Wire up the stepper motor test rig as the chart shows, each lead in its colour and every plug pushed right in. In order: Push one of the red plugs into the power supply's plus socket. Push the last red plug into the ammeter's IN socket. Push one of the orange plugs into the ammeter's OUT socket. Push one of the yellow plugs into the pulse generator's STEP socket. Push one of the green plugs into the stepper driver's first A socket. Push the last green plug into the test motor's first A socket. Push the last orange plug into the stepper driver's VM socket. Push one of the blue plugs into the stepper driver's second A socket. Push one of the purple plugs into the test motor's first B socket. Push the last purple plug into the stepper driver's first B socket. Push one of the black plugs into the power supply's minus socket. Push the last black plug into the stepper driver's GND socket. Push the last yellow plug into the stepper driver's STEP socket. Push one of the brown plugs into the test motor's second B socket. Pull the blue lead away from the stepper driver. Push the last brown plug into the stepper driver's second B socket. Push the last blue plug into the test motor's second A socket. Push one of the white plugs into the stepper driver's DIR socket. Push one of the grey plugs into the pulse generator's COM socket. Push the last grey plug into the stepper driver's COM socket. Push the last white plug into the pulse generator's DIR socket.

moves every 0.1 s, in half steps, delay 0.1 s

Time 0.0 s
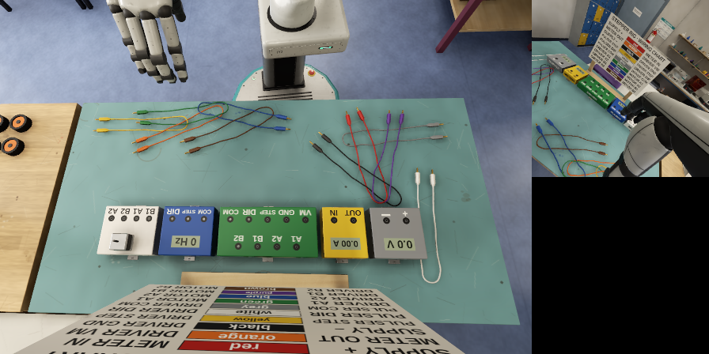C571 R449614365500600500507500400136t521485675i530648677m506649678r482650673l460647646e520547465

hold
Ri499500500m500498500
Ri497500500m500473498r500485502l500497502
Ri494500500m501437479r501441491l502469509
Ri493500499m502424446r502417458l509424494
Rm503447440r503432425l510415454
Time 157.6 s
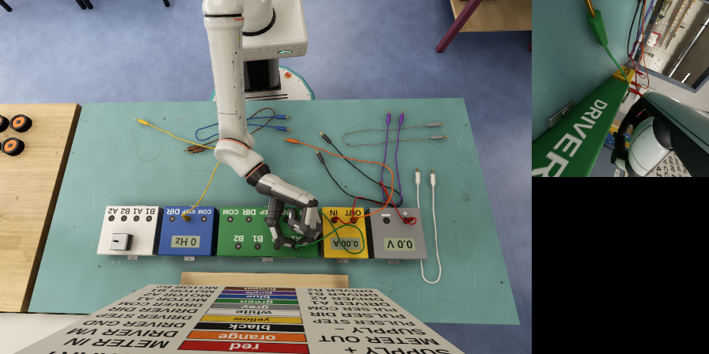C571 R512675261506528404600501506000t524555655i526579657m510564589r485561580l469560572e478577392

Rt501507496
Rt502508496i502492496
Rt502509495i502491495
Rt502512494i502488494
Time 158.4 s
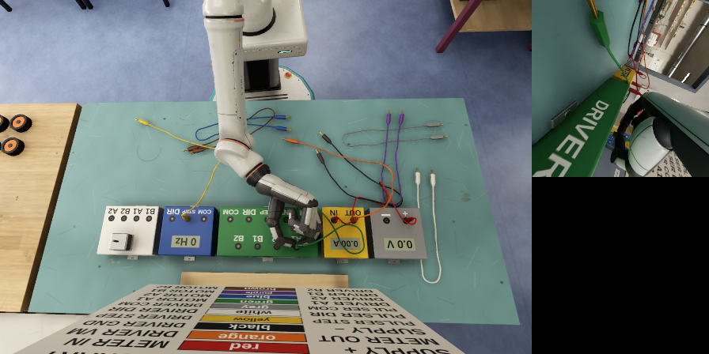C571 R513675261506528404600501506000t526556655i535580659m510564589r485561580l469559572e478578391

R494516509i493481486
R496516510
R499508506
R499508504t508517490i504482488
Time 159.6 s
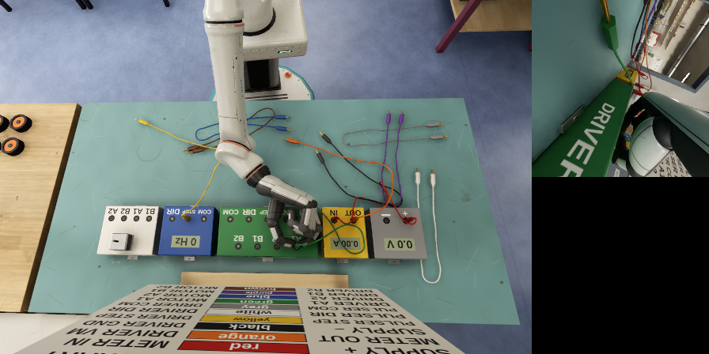C571 R512677261506528404600501506000t523556655i528580657m510564589r485561579l469559572e478579390

R499504508t505507497i500492495
R499500506t503506497i500493496
R499496506t502505498i500494497
Rt502504498i500495497
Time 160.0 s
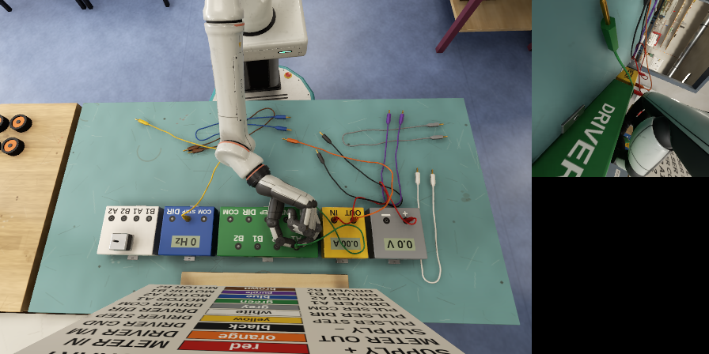C571 R512678261506528404600501506000t525555655i526579657m510564589r485561579l468559572e477578391

R499494504l501500501
Ri501496498m500500501
R499494504t501504498r500500501
Rm500499502l501500502
Rm500499502r500499502
Rt500503498i500497498r500499501
Rt500501499i500499499m500501499r500500499l500500499
Rt500499500i500501500
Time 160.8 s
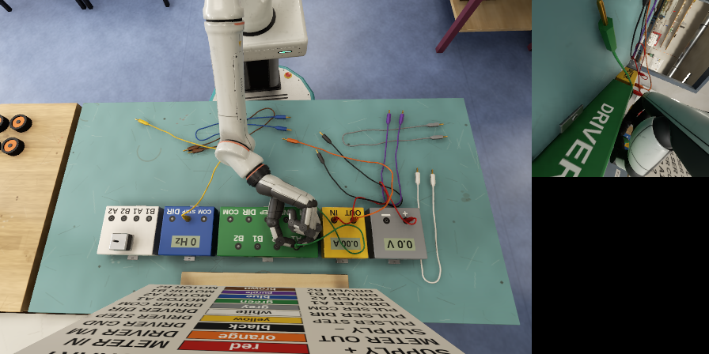C571 R512677262506528404600501506000t526555655i526579657m510563591r485560582l469559574e478578391

Rt500499500
Rt500498500i500502500
Rt500497500i500503500
Rm500498507r500497504l501497503
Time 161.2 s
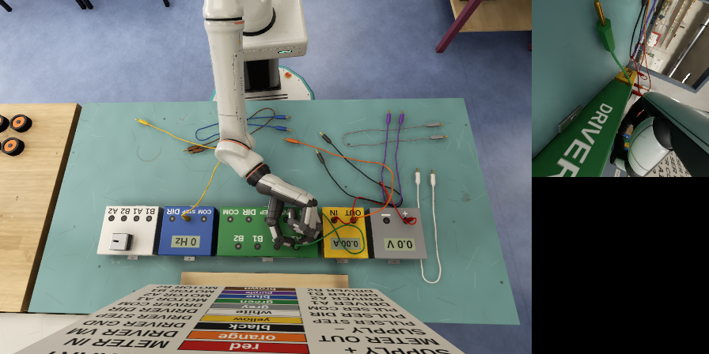C571 R512677262506528404600501506000t526553655i526581657m510564590r486561580l468559573e477578391

Rt499498500m500498510r501495505l502497505
Rt499499499m499498511r500498509l501498508
R500496502i500500499m499500508l501500505
R500492502m500500503r500500504l500500503
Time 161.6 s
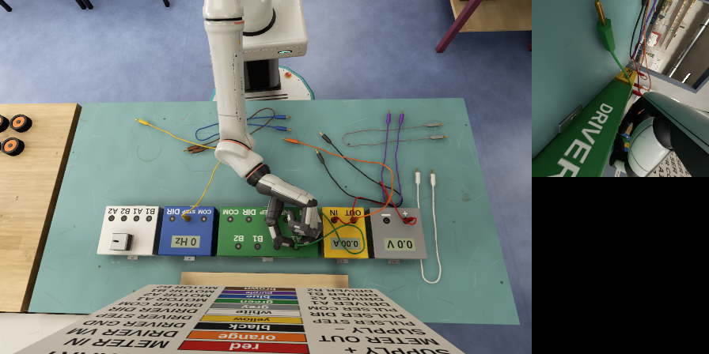C571 R512677262506528404600501506000t525551655i526583657m509561601r486557588l469556580e478578391

R500488502m500501503r500500503l500500502
R500488502r500500503l500500502
R500492500r500500503l501500503
Rm500500501
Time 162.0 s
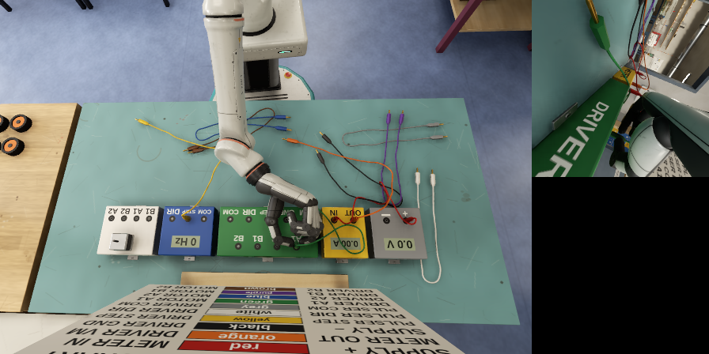C571 R512675262506528404600501506001t525551654i526583656m509562605r486557592l469556582e478577392

hold
hold
Rt500505500i500495500
hold
Ri500495500
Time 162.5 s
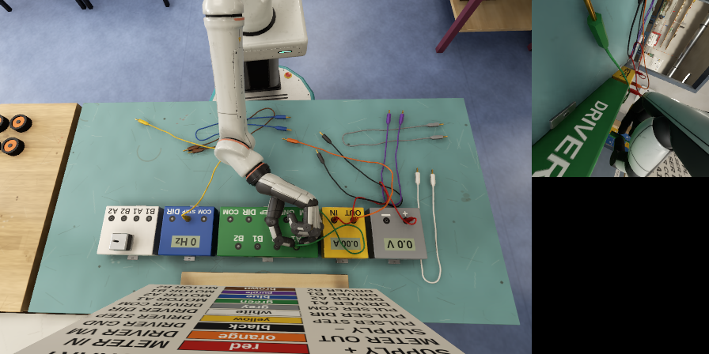C571 R512675261506528404600501506000t525554655i526580657m509562605r486557594l470556584e478577392

Rt500498500i500498500
Rt500501499i500498499m500500499
Rt500504498i501496498m500500496r500501497l500500497
Rt500506497i501495497m500499495r500500496l501500496
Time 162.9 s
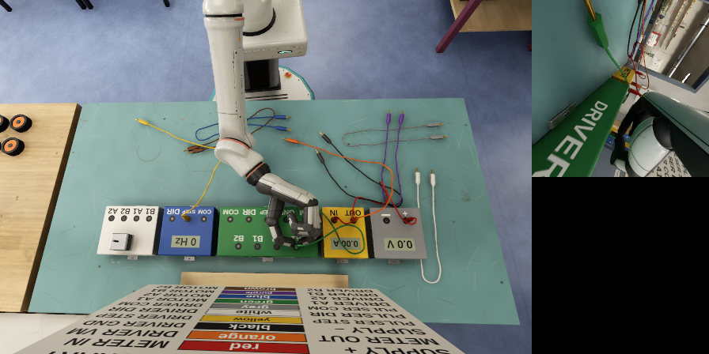C571 R512675261506528404600501506000t525553655i526579657m509562604r486557593l470556583e478577392

Rm500500495r500500496
Rt501506497i501494497m500500495r500500496l501501496
Rm500500496r500500496
Rm500500496r500501496l500501497
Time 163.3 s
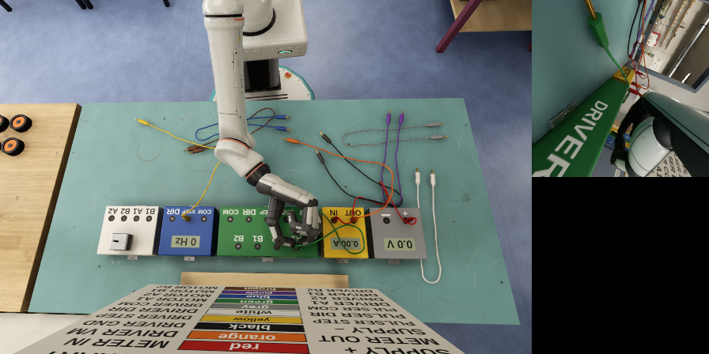C571 R512675261506528404600501506000t524554655i526579657m509562597r486557587l470557578e478577392

Rm500500496r500501496l500501497
Rm500500496r500501496l500501497
Rm500500496r499501496l500501497
hold
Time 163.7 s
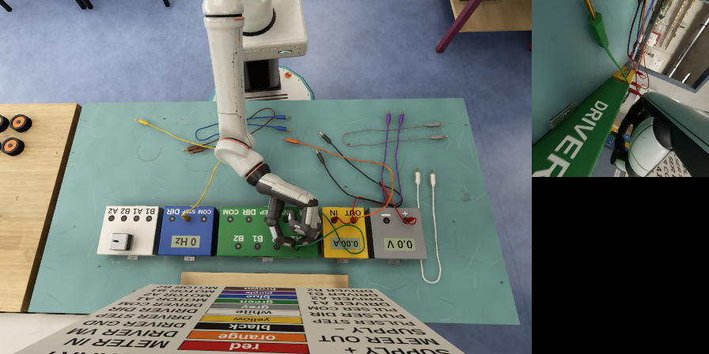C571 R512675261506528404600501506000t524554655i526579657m509562592r486558582l470558574e478577392

Rm500501497r499502498l500501498
hold
Rm500502498r500502498l500501499
hold
Rt502511495i502489494m500500502r500501500l500500501
Rt503518491i504483490r500500501
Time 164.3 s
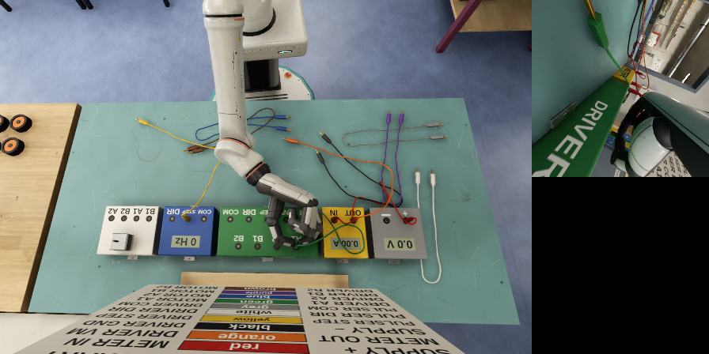C571 R512675261506528404600501506000t524554655i526579657m509564589r486561580l469559572e478577392

Rt503521489i504480488m500500501
R499500504t503522488r500500499l501500500
R499502504m500501499l501500499
R499506504i504479487r500501499
